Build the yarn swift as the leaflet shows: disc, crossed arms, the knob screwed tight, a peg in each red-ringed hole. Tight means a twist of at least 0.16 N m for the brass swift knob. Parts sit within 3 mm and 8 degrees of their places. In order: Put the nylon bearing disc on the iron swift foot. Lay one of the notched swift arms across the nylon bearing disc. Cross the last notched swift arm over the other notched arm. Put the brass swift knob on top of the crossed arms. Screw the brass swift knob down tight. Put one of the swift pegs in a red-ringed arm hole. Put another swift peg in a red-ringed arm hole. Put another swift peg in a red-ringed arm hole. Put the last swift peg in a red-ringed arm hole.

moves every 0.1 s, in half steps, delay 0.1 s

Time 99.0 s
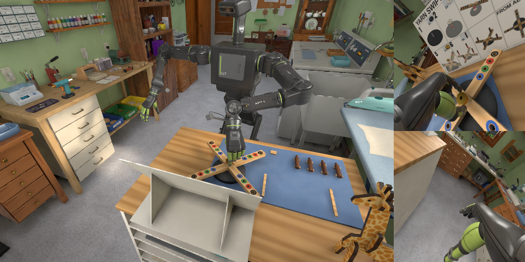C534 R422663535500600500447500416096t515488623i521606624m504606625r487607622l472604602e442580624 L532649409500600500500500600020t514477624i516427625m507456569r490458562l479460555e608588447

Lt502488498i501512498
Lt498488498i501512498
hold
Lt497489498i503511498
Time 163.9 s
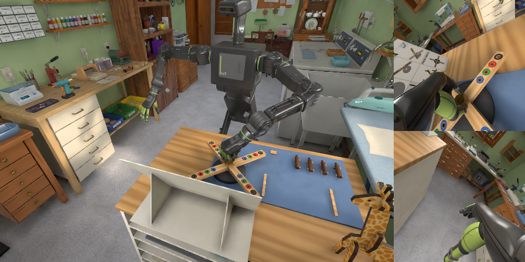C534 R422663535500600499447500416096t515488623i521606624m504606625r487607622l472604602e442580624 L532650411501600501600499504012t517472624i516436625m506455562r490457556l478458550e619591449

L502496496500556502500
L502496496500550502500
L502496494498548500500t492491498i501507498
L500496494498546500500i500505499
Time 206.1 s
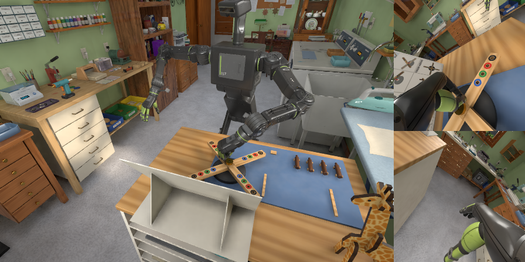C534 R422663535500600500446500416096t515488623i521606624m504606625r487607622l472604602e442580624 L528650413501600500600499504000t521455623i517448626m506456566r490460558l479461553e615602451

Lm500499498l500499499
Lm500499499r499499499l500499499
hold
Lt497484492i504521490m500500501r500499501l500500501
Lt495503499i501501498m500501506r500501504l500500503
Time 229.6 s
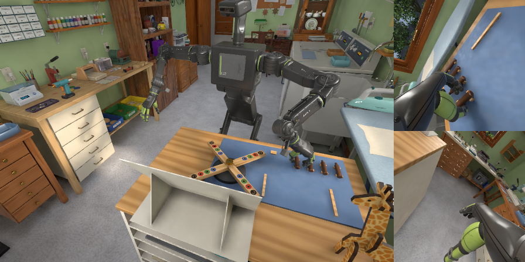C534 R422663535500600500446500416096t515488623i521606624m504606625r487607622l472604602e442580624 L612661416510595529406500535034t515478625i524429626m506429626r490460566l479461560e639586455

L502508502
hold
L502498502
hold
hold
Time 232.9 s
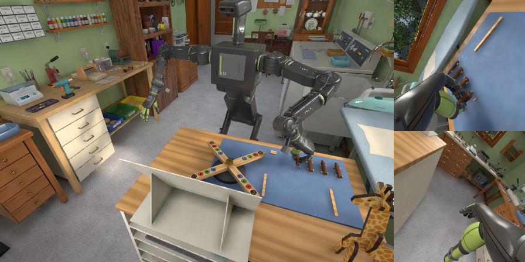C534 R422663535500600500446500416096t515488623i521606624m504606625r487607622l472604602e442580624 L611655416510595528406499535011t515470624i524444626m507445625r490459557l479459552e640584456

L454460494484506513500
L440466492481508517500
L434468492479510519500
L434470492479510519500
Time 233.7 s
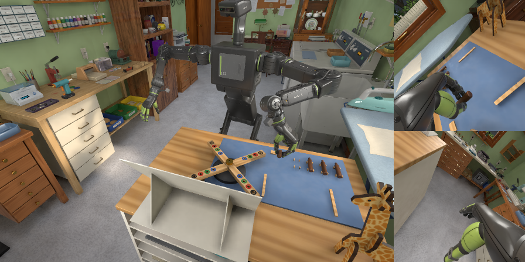C534 R422663535500600500446500416096t515488623i521606624m504606625r487607622l472604602e442580624 L585641411487599500413489548011t515470624i524444626m507445625r490458556l478459551e639580454

L436472490479510519500
L436472490479510521500
L436472492479510521500
L436472492479510519500
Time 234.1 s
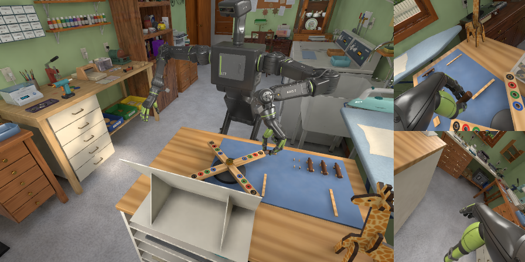C534 R422663535500600500446500416096t515488623i521606624m504606625r487607622l472604602e442580624 L570635408473595485419486556011t515470624i524444626m507445625r490458556l478459551e635580453

L436472490477510519500
L436478490477510519500
L434486490477510519500e476502491
L436494490479510521500
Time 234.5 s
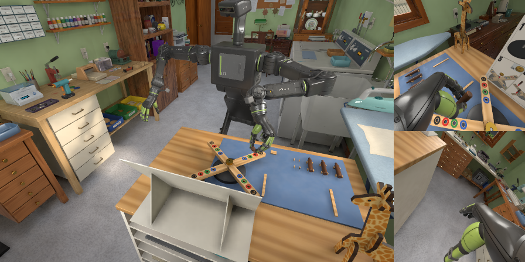C534 R422663535500600500446500416096t515488623i521606624m504606625r487607622l472604602e442580624 L557631406461588474424485564011t515470624i524444626m507445625r490458556l478459551e631580451

L436496488479510521500
L438498488479510519500
L438496490477510519500
L438498490477510521500
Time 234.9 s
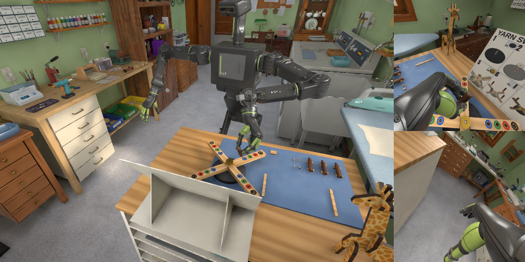C534 R422663535500600500447500415096t515488623i521606624m504606625r487607622l472604602e442580624 L540629403445575463432486572011t515470624i524444626m507445625r490458556l478459551e625582449

L436498490477510521500
L436498488479510519500e466540497
L436498488479510519500e466554501
L438498488477510521500e466562505
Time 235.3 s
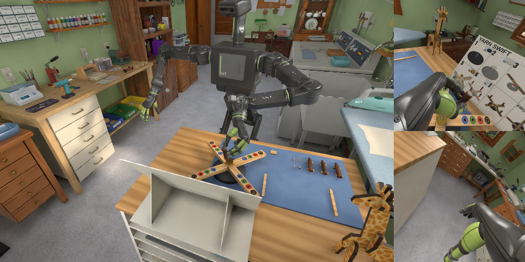C534 R422663535500600500446500416096t515488623i521606624m504606625r487607622l472604602e442580624 L525629400433560457440490579011t515470624i524444626m507445625r490458556l478459551e618589448

L438498488477510521500e464564509
L438500488477510519500e460566513
L439502486479508519500e459566517
L446508488481508519500e461562519
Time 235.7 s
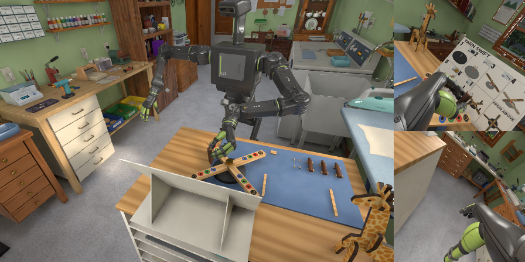C534 R422663535500600499446500416096t515488623i521606624m504606625r487607622l472604602e442580624 L512628397423545454446495584011t515470624i524444626m507445625r490458556l478459551e610602450

L460518491484506515500e467554521
L478530495490504508500t504479493r500499500e479550523
L494534498e487542520
L502530500498500502500e493532516
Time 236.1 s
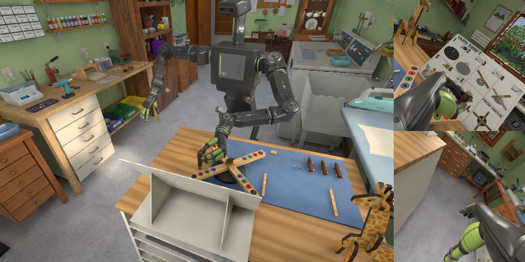C534 R422663535500600499446500416096t515488623i521606624m504606625r487607622l472604602e442580624 L502633395417532454451499587011t516470624i524443626m507445625r490457556l478459551e604614454

L504518500e496522512
L504508502e496512506
Le498502500
L502498500
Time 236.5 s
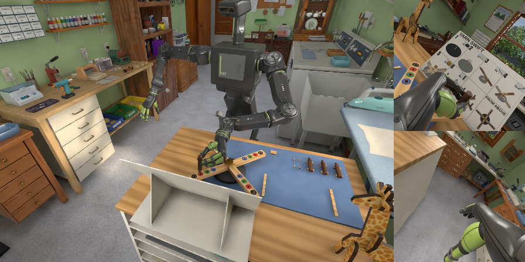C534 R422663535500600500447500416096t515488623i521606624m504606625r487607622l472604602e442580624 L502637395417531454451499587011t516470624i524443626m507445625r490457556l478459551e603619457

hold
hold
L502500502500500498500
L504502502e496510506
L504506502498500498500e496516510
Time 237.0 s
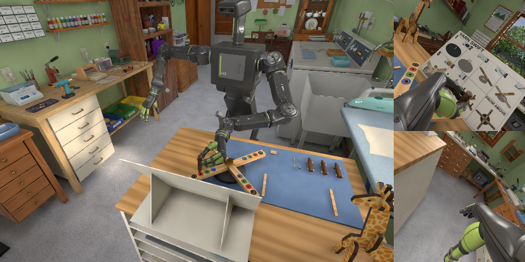C534 R422663535500600500446500416096t515488623i521606624m504606625r487607622l472604602e442580624 L502637395417531454451499587011t516470624i524443626m507445625r490457556l478459551e603618457

L504508502498500496500e496516510
L504506500e496514508
L504502500500500498500e496512508
hold
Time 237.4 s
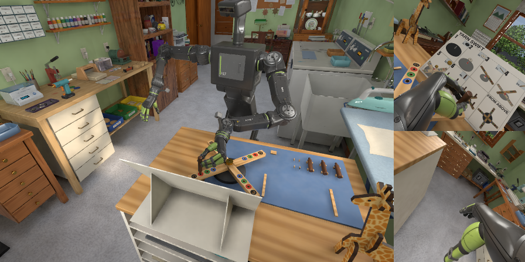C534 R422663535500600500446500416096t515488623i521606624m504606625r487607622l472604602e442580624 L502638395418533453451501587011t516470624i524443626m507445625r490457556l478459551e603622459

Lm499508497
hold
hold
hold
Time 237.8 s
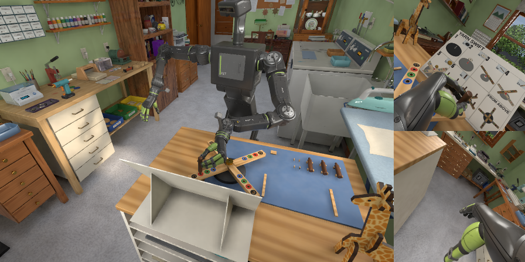C534 R422663535500600500447500416096t515488623i521606624m504606625r487607622l472604602e442580624 L503639395418533453451502587011t516470624i524443626m507445625r490457556l478459551e602622459

L502500502e496510506
L504502502e496516510
L504504502e496516510
L502504500e496514510
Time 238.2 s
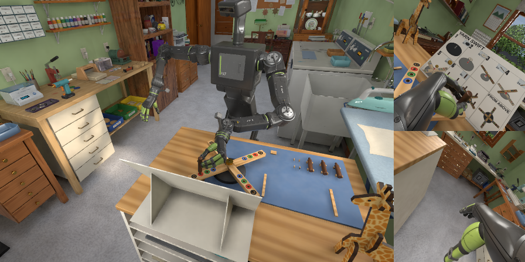C534 R422663535500600500447500416096t515488623i521606624m504606625r487607622l472604602e442580624 L503639395418533453451502587011t516470624i524443626m507445625r490457556l478459551e602624460

L502504500e494514510
L502506500e494512510
L502506502e494514510
L502504502e494514510
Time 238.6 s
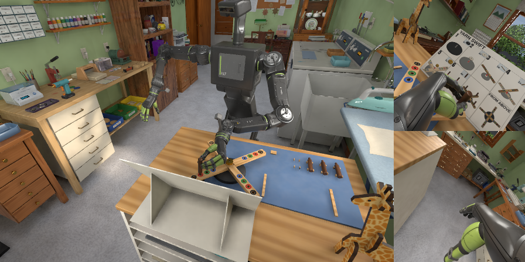C534 R422663535500600500446500416096t515488623i521606624m504606625r487607622l472604602e442580624 L503640395418533453451502587011t516470624i524443626m507445625r490457556l478459551e602627463

L504506502e496514510
L504506500e494512510
L504506500e494512510
L502504500e494510510
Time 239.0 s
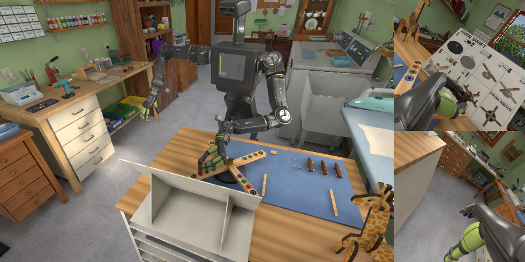C534 R422663535500600500446500416096t515488623i521606624m504606625r487607622l472604602e442580624 L503642395418533453451502587011t516470624i524443626m507445625r490457556l478459551e601630465

L502504500
L502502500t502479493m499507496
hold
hold
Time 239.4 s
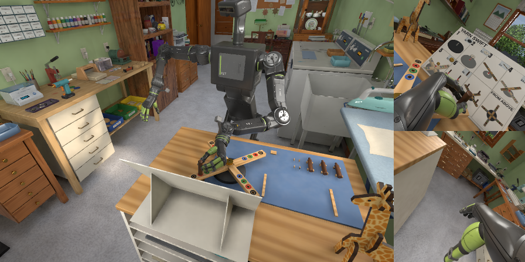C534 R422663535500600499447500416096t515488623i521606624m504606625r487607622l472604602e442580624 L503644395418533453451502587011t516470624i524443626m507445625r490457556l478459551e601631466

hold
L504500502
hold
L502500500
L502500500
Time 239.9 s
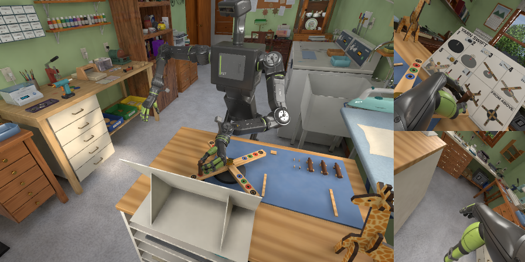C534 R422663535500600500446500416096t515488623i521606624m504606625r487607622l472604602e442580624 L503644395418533453451501587011t516470624i524443626m506445625r490457556l478459551e601631466

hold
L504502502
hold
L502502500
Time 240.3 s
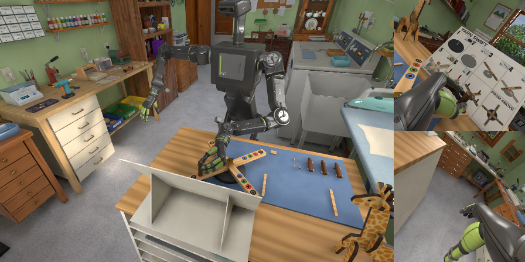C534 R422663535500600500446500416096t515488623i521606624m504606625r487607622l472604602e442580624 L503644395418533453451501587011t516470624i524443626m506445625r490457556l478459551e600632466

hold
L504500500
L504500502
hold
hold
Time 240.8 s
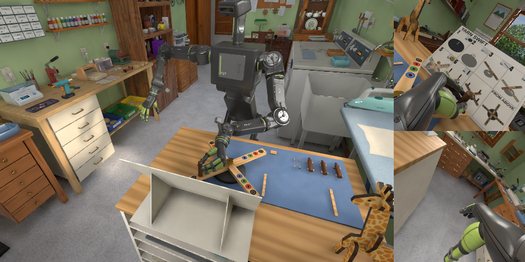C534 R422663535500600500446500416096t515488623i521606624m504606625r487607622l472604602e442580624 L502645395418533453451502587011t516470624i524443626m506445625r490457556l478459551e600632467

L504500500
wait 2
L504496502t501479493m499506497
L504494502
L504492500
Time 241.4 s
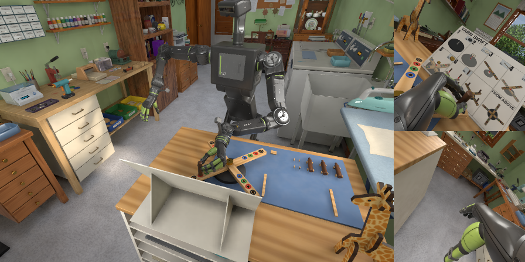C534 R422663535500600500446500416096t515488623i521606624m504606625r487607622l472604602e442580624 L502645396418533453451501587011t516470624i524443626m506445625r490457556l478459551e600632467

L504490500
L504490500
L502492502
hold
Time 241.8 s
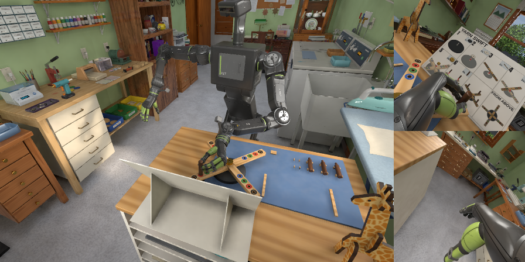C534 R422663535500600500447500416096t515488623i521606624m504606625r487607622l472604602e442580624 L503644395418533453451502587011t515470624i524443626m506445625r490457556l478459551e601631466

hold
hold
L502496500
Lt501485495i498509496m500505498
Lt500495499i500503499m500502500
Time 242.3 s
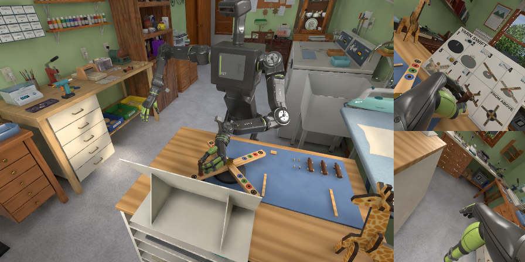C534 R422663535500600500446500416096t515488623i521606624m504606625r487607622l472604602e442580624 L503643395418533453451502587011t515470624i524443626m506445625r490457556l478459551e601631466

Lt500501500i500499500m500499500
Lt500503500i500497500m500497500
Lt500504500i500495500m500495500
Lt500511499i499485499m500484499r500501502l500500503
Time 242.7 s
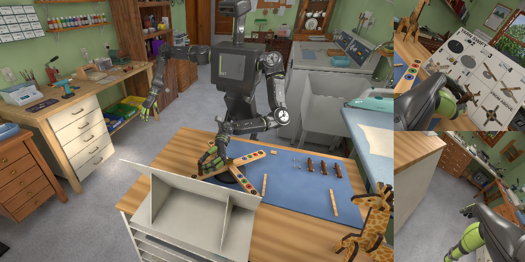C534 R422663535500600500446500416096t515488623i521606624m504606625r487607622l472604602e442580624 L503643395418533453451502587016t515473625i524441626m506443625r490457556l478459551e601631466

Lt500507500i500488500m500487500r500502506l500501503
Lt500502500r500501504l501502506
hold
Lr500500502l500500503
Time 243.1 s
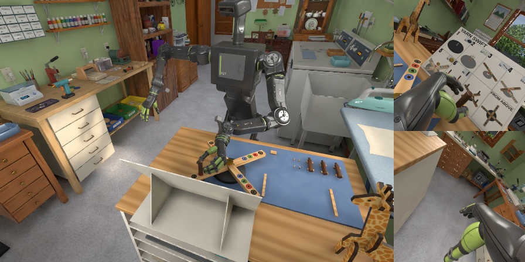C534 R422663535500600500447500416096t515488623i521606624m504606625r487607622l472604602e442580624 L503643395418533453451502587036t515479624i524428626m506429625r490459561l479460556e601631466

Lt500499500l500500502
Lr500500502
Lr500500502
Lr500500502l500500501
hold
Lr500501501
L506486504r500501501
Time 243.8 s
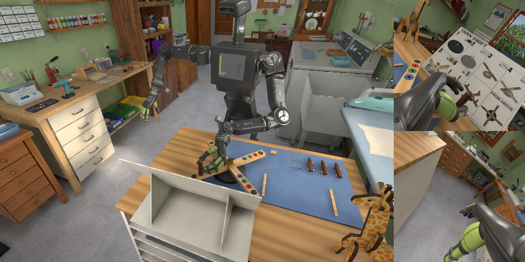C534 R422663535500600500446500416096t515488623i521606624m504606625r487607622l472604602e442580624 L503643395418533453451502587035t515478624i524428626m506429625r490459565l478461559e601631466

L512472506r500501501
L520456509
L524444511e524484485
L532436513500498498500e529478481
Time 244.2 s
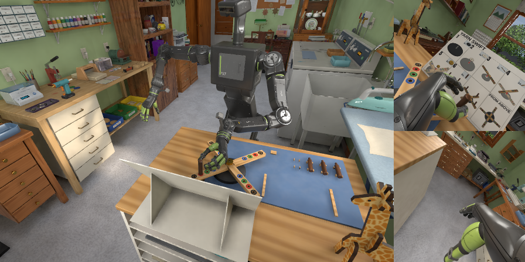C534 R422663535500600500446500416096t515488623i521606624m504606625r487607622l472604602e442580624 L504638397418533453451501587035t515478624i524428626m506429625r490460566l478461559e603631465

L541434515504498496500e533474481
L555450514512494492500e538474485
L566472512518492485500e540474487
L574486509521490481500e542474487
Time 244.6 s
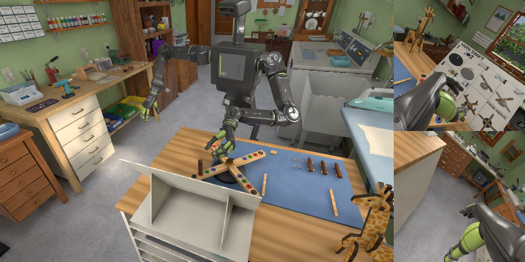C534 R422663535500600499446500416096t515488623i521606624m504606625r487607622l472604602e442580624 L513626399421538453449500586035t515478624i524428626m506429625r490460566l478461559e610625462

L578490509523490481500
L578490509525490481500
L578490507525488479500
L576492507523488479500
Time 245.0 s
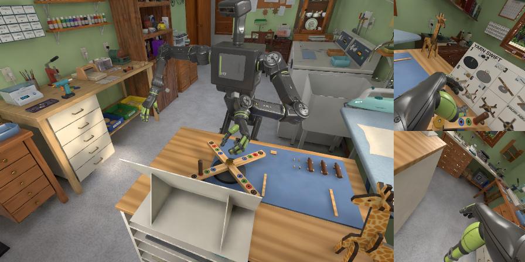C534 R422663535500600500446500416096t515488623i521606624m504606625r487607622l472604602e442580624 L527625401429554454443494582035t515478624i524428626m506429625r490460566l478461559e619620460

L578492507523488479500
L578490507525488479500e530466491
L578490507525488479500
L578490505523490481500
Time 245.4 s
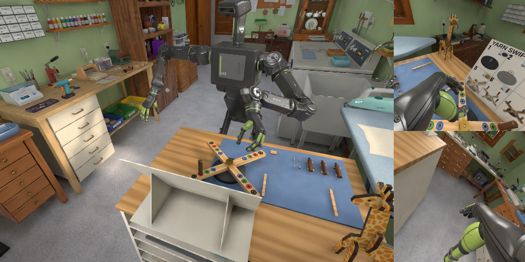C534 R422663535500600500446500416096t515488623i521606624m504606625r487607622l472604602e442580624 L544624403442571460435490575035t515478624i524428626m506429625r490460566l478461559e626614458

L576494507523490481500
L576496507525488479500
L576500507525488479500
L576508505523488479500e528472501
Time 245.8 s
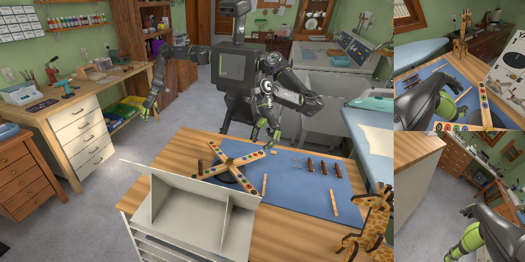C534 R422663535500600500447500416096t515488623i521606624m504606625r487607622l472604602e442580624 L563623405458586471427487567035t515478624i524428626m506429625r490460566l478461559e631609458

L576518505523490479500e538462503
L576522505523488479500e538456503
L576524507523488481500e536458505
L576522505523488481500e532458505
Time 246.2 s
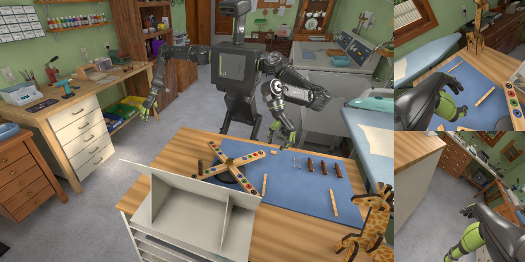C534 R422663535500600500447500416096t515488623i521606624m504606625r487607622l472604602e442580624 L579627407474595484419488558035t515478624i524428626m506429625r490460566l478461559e638601458

L576522505525490481500e528466507
L578522505525490479500e522474507
L578524507523488479500e520474507
L576524507523488479500e518470505
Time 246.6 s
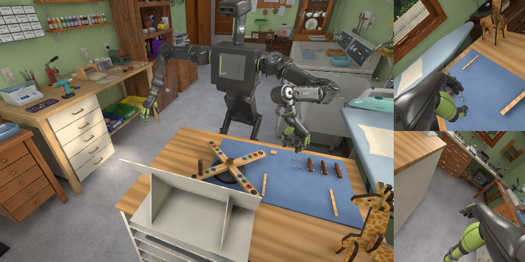C534 R422663535500600500446500416096t515488623i521606624m504606625r487607622l472604602e442580624 L596633409489599500413490549035t515478624i524428626m506429625r490460566l478461559e645594460

L576524507523490481500e514470504
L576524507523490481500e514474506
L574526507521490481500e506482502
L564534504519490483500e500496500
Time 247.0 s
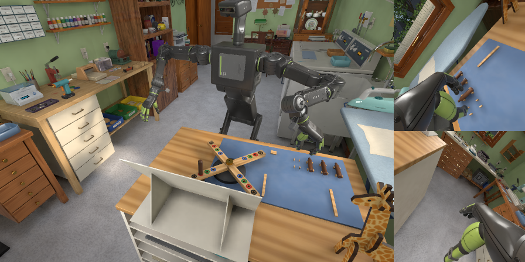C534 R422663535500600500446500416096t515488623i521606624m504606625r487607622l472604602e442580624 L613638411502598517409495540035t515478624i524428626m506429625r490460566l478461559e648588461

L552546502516492485500e498508500
L532554501e496512498
L514554502
L506542502500500500500
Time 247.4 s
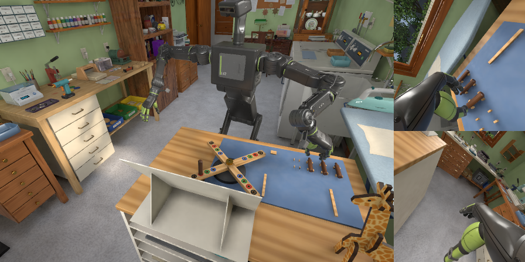C534 R422663535500600500447500416096t515488623i521606624m504606625r487607622l472604602e442580624 L624648411511595529406500535035t515478624i524428626m506429625r490460566l478461559e648588461

L504530502
L502514500
hold
hold
